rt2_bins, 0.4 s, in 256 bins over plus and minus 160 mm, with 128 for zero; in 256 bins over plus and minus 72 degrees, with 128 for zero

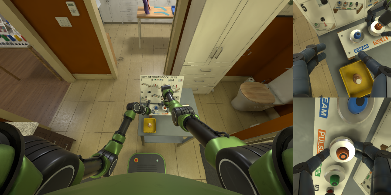R 573 -173 79, 6 1 -100, 94 32 6, 49, tips 0 -34 144, 12 32 146, -12 32 146. L 524 -9 167, 55 -18 -81, -45 -89 -11, 69, tips 0 44 146, 12 -43 147, -12 -43 147. Base. Camera 103 1 1005, 54 1 -84, 1 -100 0

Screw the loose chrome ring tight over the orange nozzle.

0 128 128 128 128 128 51 186 128 128 128 128 128 128 128 128 128 128 128 128 128 128 128 114 128 128 128 128 128 128 128 128 128 128 128 128
